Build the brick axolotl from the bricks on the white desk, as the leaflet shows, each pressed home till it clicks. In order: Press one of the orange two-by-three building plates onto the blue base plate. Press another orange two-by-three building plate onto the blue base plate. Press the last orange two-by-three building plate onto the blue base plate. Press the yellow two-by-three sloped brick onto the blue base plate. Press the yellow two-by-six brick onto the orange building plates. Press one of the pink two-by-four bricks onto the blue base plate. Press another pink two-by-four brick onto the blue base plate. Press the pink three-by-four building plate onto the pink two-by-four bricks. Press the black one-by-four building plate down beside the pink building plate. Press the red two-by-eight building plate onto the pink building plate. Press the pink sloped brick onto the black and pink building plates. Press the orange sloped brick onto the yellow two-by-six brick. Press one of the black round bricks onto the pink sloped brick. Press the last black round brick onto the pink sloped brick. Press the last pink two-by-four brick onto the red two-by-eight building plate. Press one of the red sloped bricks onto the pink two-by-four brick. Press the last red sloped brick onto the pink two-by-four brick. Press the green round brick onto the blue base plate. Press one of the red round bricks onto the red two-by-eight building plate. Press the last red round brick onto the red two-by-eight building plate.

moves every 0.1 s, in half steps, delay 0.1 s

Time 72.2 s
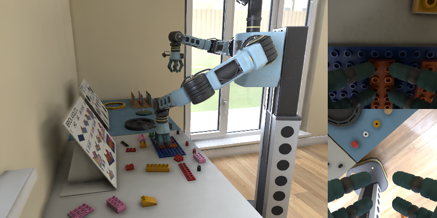C516 R520546634502600499542500591022t519481609i519519609m481520609r481480609e588509665 L500624526501600500476501597014t519515608i519484608m481484609r481515608e535540465

L502500498502500502500t500496498i500506497m500506497r500494497
Lt500500499i500500499m500500499r500500499
L502494498t500502500i500498500m500498500r500502500
L502486498t500504500i500496500m500496500r500504500
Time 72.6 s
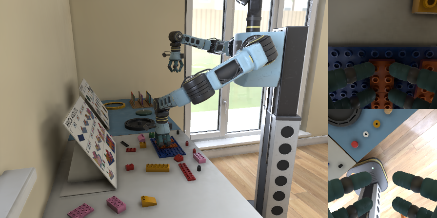C516 R521546634502600499542500591022t519481609i519519609m481520609r481480609e588509665 L500624526501600500476500597015t519515608i519484608m481484608r481515608e535539465

L500474498i500497500m500497500
L500462498t500506500i500495500m500495500r500506500
L499452488t500514508i500486508m500486508r500515508
L499446474t500516509i500483510m500483510r500517510
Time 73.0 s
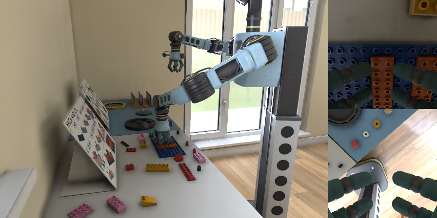C516 R521546634502600499542500591022t519481609i519519609m481520609r481480609e588509665 L500619525501600501476500597029t519523610i519477610m481478610r481522610e535537462

L497450442500500498500t500512508i500486509m500486509r500514509
L496456410t500507504
L494468380502502496500
L492476360501504494500
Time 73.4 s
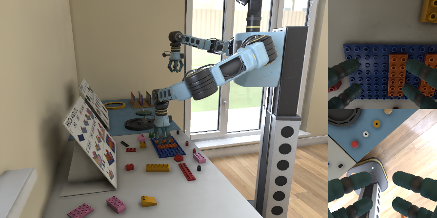C516 R521546634502600499542500591022t519481609i519519609m481520609r481480609e588509665 L499611513501600501476499597055t519536619i519464619m481464619r481536619e537532451

L491480348501504492500m500499500r500501500
L488482344501504492500
L488484344
L489488346499504494500
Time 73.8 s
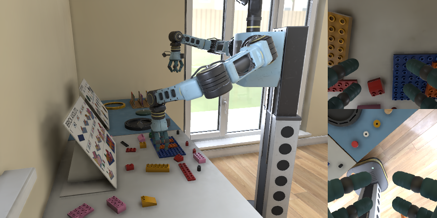C516 R521546633502600499542500591022t519481609i519519609m481520609r481480609e588509665 L498608488505600502478499598056t519536619i519464619m481464619r481536619e546527436

L488488344499504492500
L488488344501504492500
L488488344501504492500
L491488346501504494500
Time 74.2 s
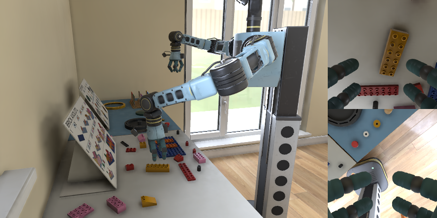C516 R521546633502600499542500591022t519481609i519519609m481520609r481480609e588509665 L496606462509600503481499598056t519536619i519464619m481463619r481536619e554524428

L491488346499504494500
L491490348499504494500
L492494358e505490493
L494500374
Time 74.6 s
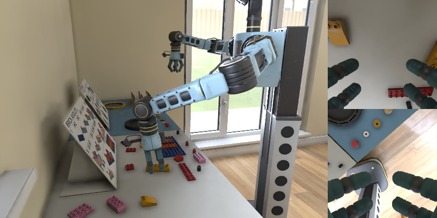C516 R521546633502600499542500591022t519481609i519519609m481520609r481480609e588509665 L494605437513599503483499598056t519536619i519464619m481463619r481536619e558522424

L497512406498502498500
L499524436
L500522466
hold
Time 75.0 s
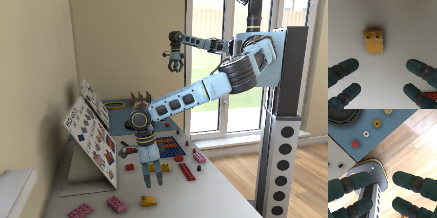C516 R521546633502600500542500591022t519481609i519519609m481520609r481480609e588509665 L494607424514599503483499599056t519536619i519464619m481463619r481536619e557523425

hold
hold
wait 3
L502500504
hold
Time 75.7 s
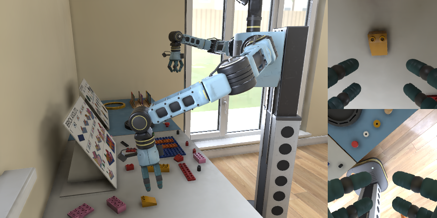C516 R521546633502600500542500591022t519481609i519519609m481520609r481480609e588509665 L494608423514599502484500599056t519536619i519464619m481463619r481536619e557523425

hold
L502498502
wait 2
Lt500502502i500498502m500498502r500502502
Lt500509507i500491507m500491507r500509507
